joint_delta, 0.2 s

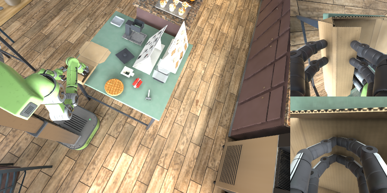R joints -31 -22 57 66 140 103 -2, 470 -2 774, 30 2 -95, -95 0 -30, 0, tips 18 -7 146, 18 2 144, -18 0 143, -18 -8 146. L joints -39 -38 13 132 129 96 9, 348 100 819, 58 1 -82, 82 1 58, 40, tips 19 28 146, 18 -28 147, -18 -28 147, -18 29 146. Torso joints 679. Base. Camera -22 -723 2064, 38 7 -92, 43 -89 11

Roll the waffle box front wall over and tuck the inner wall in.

R503512486483507492502501t500527484i500470480m500471480r500538475 L541525528476514575416499t500500500i500500499m500500500r500497500 T499 B500500500
